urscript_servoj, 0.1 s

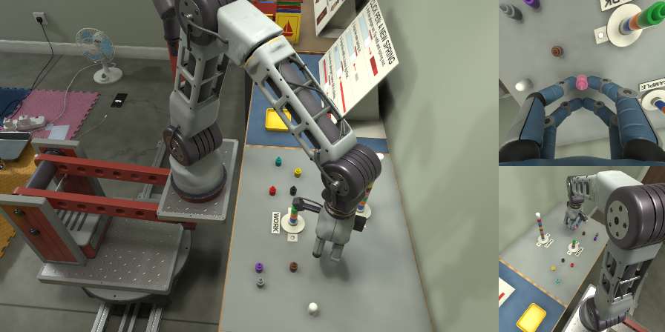R joints 40 13 110 0 57 -115, 678 -304 62, 0 0 -100, 26 97 0, 12, tips 18 -14 146, 18 15 146, -18 7 143, -18 -6 143. Torso joints 180. Camera 545 -725 771, -6 67 -74, 100 9 0
servoj([0.7008, 0.2215, 1.9225, -0.0030, 0.9937, -2.0073])
rq_move(230)
set_thumb([0.018, -0.014, 0.146])
set_index([0.018, 0.015, 0.146])
set_middle([-0.018, 0.007, 0.143])
set_ring([-0.018, -0.006, 0.143])
set_torso([0.180])

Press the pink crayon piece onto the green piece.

servoj([0.6694, 0.1087, 1.9869, -0.0018, 1.0453, -1.9769])
rq_move(254)
set_thumb([0.018, -0.006, 0.143])
set_index([0.018, 0.003, 0.141])
set_middle([-0.018, 0.004, 0.142])
set_ring([-0.018, -0.003, 0.142])
